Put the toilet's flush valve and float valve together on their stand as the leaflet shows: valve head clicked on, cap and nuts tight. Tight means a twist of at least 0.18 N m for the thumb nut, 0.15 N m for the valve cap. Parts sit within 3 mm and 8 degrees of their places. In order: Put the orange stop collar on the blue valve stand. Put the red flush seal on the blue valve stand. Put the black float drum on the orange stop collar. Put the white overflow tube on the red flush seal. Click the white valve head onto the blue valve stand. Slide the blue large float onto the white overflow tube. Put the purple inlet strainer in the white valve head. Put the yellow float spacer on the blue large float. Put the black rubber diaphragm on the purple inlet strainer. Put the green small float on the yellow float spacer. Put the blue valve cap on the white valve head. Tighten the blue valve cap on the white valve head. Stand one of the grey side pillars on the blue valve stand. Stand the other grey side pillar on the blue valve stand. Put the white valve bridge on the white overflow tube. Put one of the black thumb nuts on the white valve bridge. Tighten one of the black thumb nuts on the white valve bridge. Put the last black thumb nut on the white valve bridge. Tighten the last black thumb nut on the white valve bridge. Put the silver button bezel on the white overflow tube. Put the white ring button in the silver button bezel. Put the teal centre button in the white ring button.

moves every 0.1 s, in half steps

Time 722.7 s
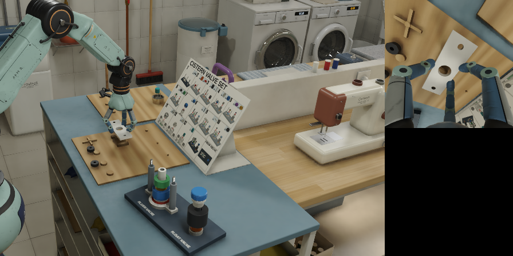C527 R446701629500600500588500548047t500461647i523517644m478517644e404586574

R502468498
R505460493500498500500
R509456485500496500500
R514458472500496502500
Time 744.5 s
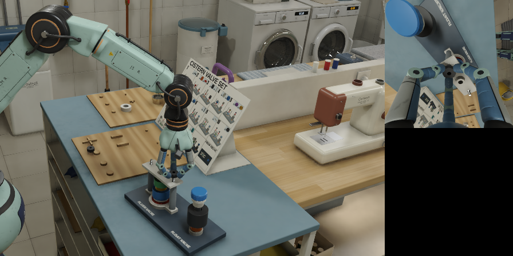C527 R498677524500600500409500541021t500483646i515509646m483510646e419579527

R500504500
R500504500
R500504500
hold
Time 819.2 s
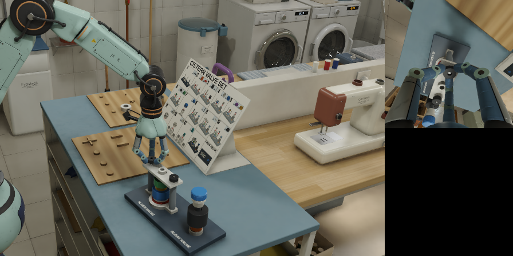C527 R480680546500600500589500546021t500483646i516510646m483511646e407571534

R500502498500540500500
R500502498500538500500
R500502498500538500500
R500502498500538500500
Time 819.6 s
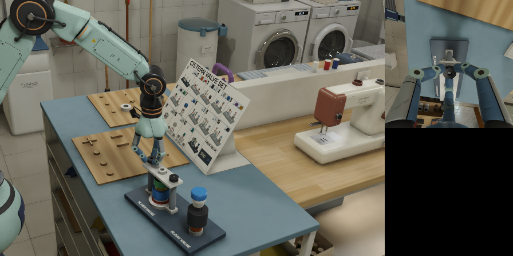C527 R480680546500600500598500518021t500483646i516510646m483511646e407571535

R500502498500540502500t499509496i487497494
R500502498500540502500
R500502498500540500500
R500502498500538500500
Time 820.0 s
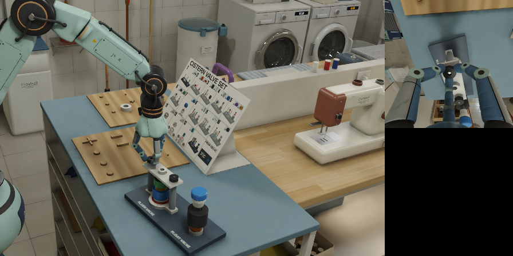C527 R480680546500600500599500488021t500483646i516510646m483510646e407571535

R500502498500538500500
R500502498500540500500
R498502498500540500500
R498502498500538500500
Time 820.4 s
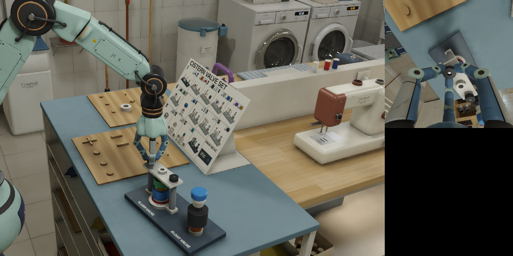C527 R480680546500600500591500460021t500483646i516510646m483510646e407571535

R500502498500538500500
R500502498500540500500
R498502498500540500500
R498502498500540500500
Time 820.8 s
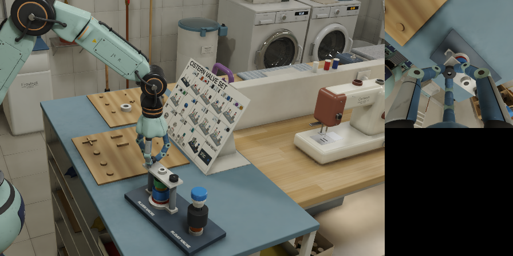C527 R480680546500600500576500435021t500483646i516510646m483510646e407571535

R498502498500538500500
R498502498500538500500
R498502498500540500500
R498502498500540500500
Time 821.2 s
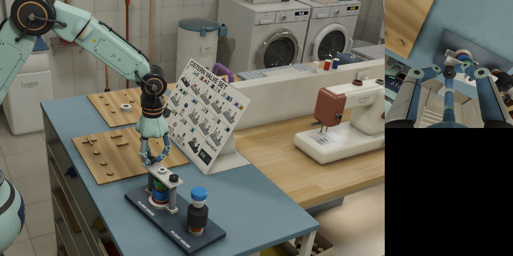C527 R480680546500600500553500416021t500483646i516510646m483510646e407571535

R498502498500540500500
R498504498500538502500
R498502498500538502500
R498502498500538500500
